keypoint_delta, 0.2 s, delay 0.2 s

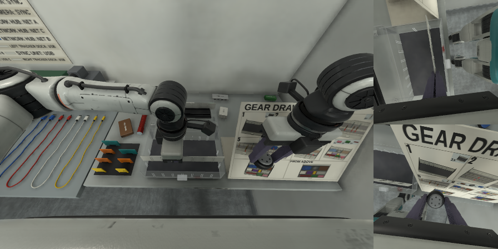R 234 360 154, 0 100 0, 100 0 0, 56. L -33 417 178, 0 100 0, -1 0 -100, 2. Base. Head 0 52. Camera 517, 0 79 62, 100 0 0

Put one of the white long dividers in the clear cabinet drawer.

R500500500507499500493500500 L500504500500501505500501496 B500500500 E501500
